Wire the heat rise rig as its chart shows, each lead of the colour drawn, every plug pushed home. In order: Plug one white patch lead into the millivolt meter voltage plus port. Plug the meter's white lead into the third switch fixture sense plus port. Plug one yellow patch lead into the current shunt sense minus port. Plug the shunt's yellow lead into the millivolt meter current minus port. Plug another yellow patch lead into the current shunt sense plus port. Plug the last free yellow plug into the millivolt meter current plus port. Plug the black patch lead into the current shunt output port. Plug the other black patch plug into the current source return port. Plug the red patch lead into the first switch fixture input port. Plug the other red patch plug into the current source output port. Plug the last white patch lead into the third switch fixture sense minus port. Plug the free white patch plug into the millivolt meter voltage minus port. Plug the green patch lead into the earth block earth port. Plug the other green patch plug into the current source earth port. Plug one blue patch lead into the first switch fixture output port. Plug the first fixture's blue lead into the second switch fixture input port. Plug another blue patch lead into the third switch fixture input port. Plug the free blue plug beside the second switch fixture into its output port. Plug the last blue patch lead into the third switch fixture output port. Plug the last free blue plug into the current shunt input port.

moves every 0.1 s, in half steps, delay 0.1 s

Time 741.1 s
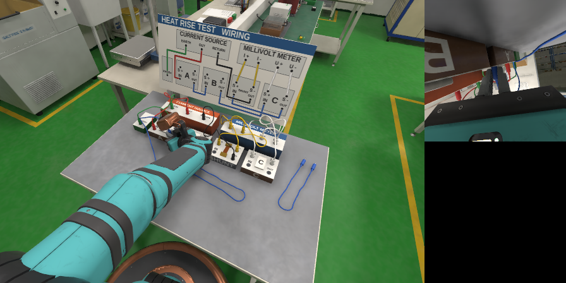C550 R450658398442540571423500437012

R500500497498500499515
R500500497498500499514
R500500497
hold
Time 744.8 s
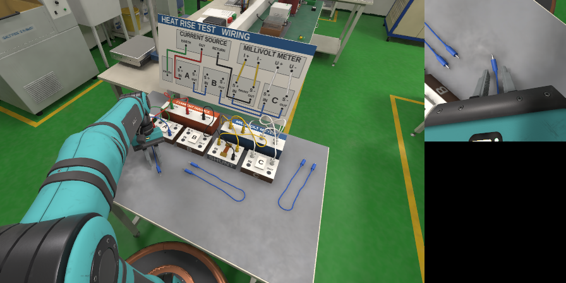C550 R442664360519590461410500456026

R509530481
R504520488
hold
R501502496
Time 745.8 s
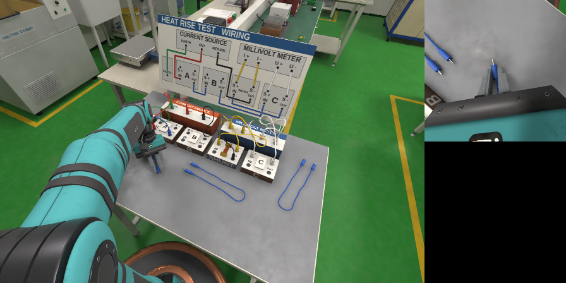C550 R443668358519590462410500456012

R503488500500502500500
R504464498500506500500
R506434502504518501500
R510410507510538503500
R512406511516552505500
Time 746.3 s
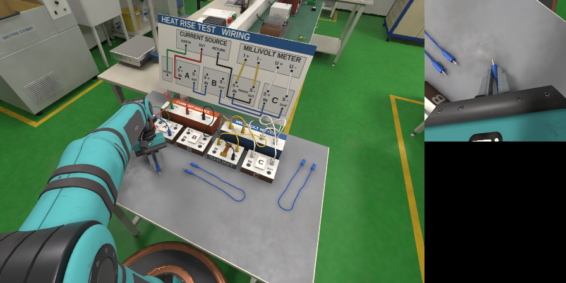C550 R443662358516591462408500461012

R514414515521554505500
R511434513518542506500
R507462508512526504500
hold
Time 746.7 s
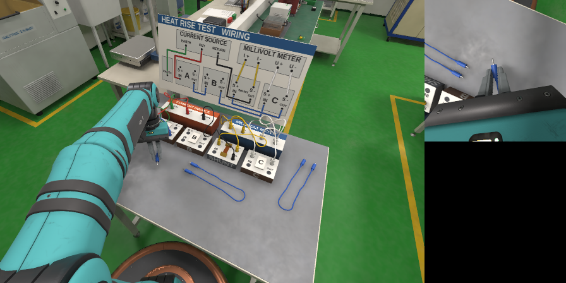C550 R445650360504595468401500488012

hold
hold
hold
R507478508511514498500
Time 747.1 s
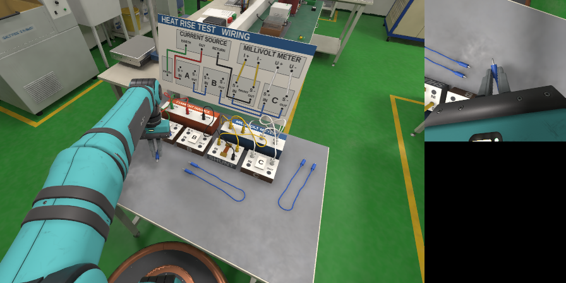C550 R445649361502595470400499491012

R514458518523528499500
R522440531537542500500
R527436537547546497500
R530438544555546493500
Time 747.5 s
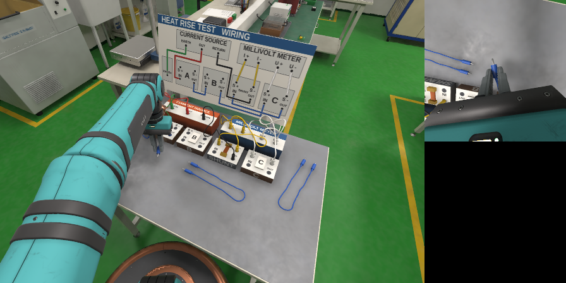C550 R448641365499599485400500510012

R532444548558542488500
R535454550562538486500
R537464552563534482500
R538476553567528477500
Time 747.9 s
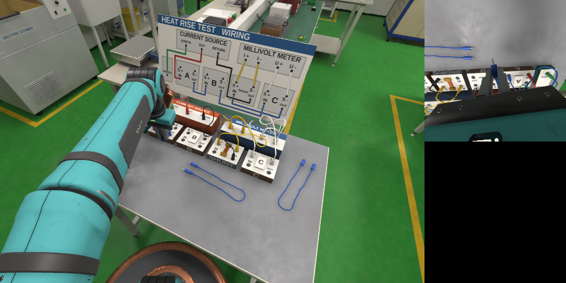C550 R454634373506598517405500532012

R539484556566524474500
R537498554568520471500
R534510552567518470500
R529524546565514468500
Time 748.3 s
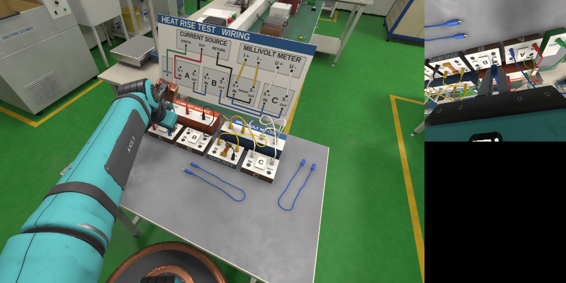C550 R460633382525584548411501545012

R523532539560512469500
R518538533554508470500
R511542525550504472500
R509544519546502474500
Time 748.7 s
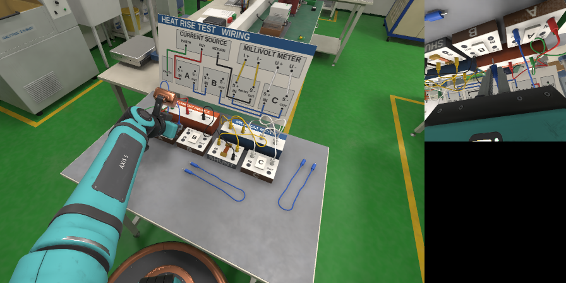C550 R464639388541560568414501551012

R504550515538500478500
R502558511528500486500
R501556508
R502544504
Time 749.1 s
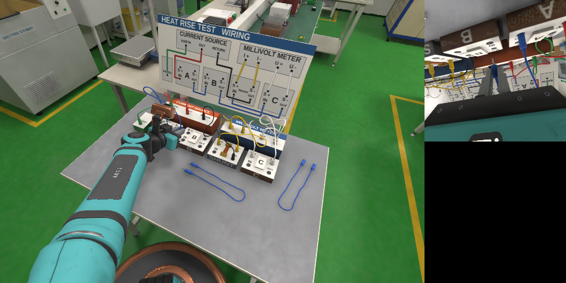C550 R465648390546543577414500551012

R503526502
R502514501
hold
hold
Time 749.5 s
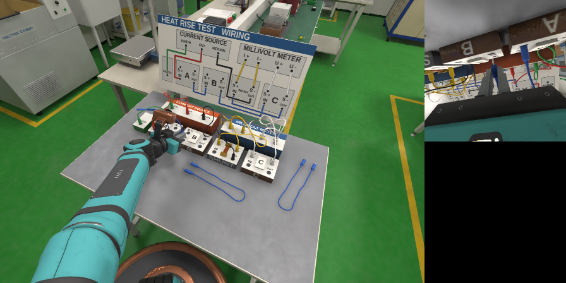C550 R465651391546542578414500551012

hold
hold
hold
hold
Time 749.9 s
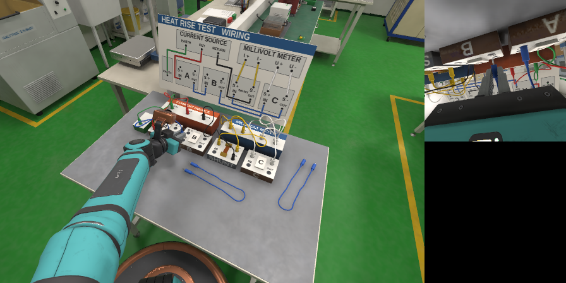C550 R465651391546542578414500551012

hold
hold
hold
hold
